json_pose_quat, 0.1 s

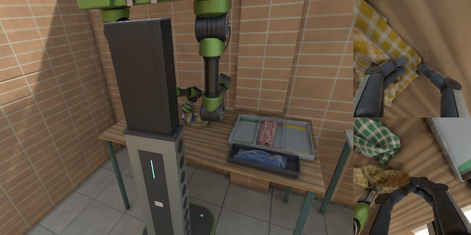R 463 -161 150, 0 0 -100, -60 -80 0, 0, tips 0 0 140, 12 2 143, -12 5 145. L 482 41 16, 2 -1 -100, -69 73 -2, 27, tips 0 23 144, 12 -21 146, -12 -21 146. Base. Camera -781 -405 771, 81 35 -47, 36 -93 -8
{"right": {"position": [0.463, -0.161, 0.150], "rotation": [0.001, 0.949, -0.314, 0.000], "gripper": 0.000, "thumb": [0.000, 0.000, 0.140], "index": [0.012, 0.002, 0.143], "middle": [-0.012, 0.005, 0.145]}, "left": {"position": [0.482, 0.041, 0.016], "rotation": [0.008, -0.370, 0.929, -0.010], "gripper": 0.027, "thumb": [0.000, 0.023, 0.144], "index": [0.012, -0.021, 0.146], "middle": [-0.012, -0.021, 0.146]}, "base": [0.000, 0.000, 0.000]}

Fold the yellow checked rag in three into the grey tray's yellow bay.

{"right": {"position": [0.464, -0.161, 0.150], "rotation": [0.002, 0.949, -0.314, 0.000], "thumb": [0.000, 0.013, 0.132], "index": [0.012, -0.008, 0.138], "middle": [-0.012, -0.009, 0.137]}, "left": {"position": [0.482, 0.040, 0.011], "rotation": [0.009, -0.369, 0.929, -0.015], "gripper": 0.006, "thumb": [0.000, 0.010, 0.140], "index": [0.012, -0.011, 0.143], "middle": [-0.012, -0.011, 0.143]}}
